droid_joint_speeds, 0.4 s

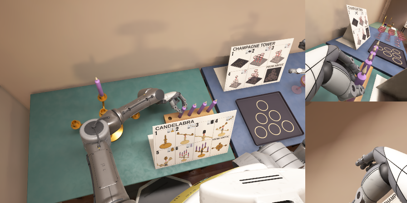R joints -17 37 80 117 -84 62 -138, 316 -593 558, 86 51 -11, 51 -80 30, 104, tips 9 -10 133, 25 112 135, 7 113 135, -11 113 131. L joints 70 11 -83 75 125 -33 -3, 466 -258 139, -69 -32 -65, -42 91 0, 17, tips 16 -33 135, 26 -66 136, 7 -66 136, -11 -44 71. Torso joints 858. Base. Camera 185 171 1123, 36 -28 -89, -50 -86 7

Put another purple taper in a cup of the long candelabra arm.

[0.00, 0.00, 0.00, 0.00, 0.00, 0.00, 0.00, 0.00, 0.000, 0.000, 0.000, 0.000, 0.000, 0.000, 0.000, 0.000, 0.000, 0.000, 0.000, 0.000, 0.16, 0.11, -0.01, 0.23, -0.01, 0.07, 0.22, 1.00, 0.004, -0.035, -0.011, -0.002, 0.004, -0.004, 0.000, 0.001, -0.006, 0.000, 0.000, -0.007, 0.000, 0.000, 0.000, 0.000]
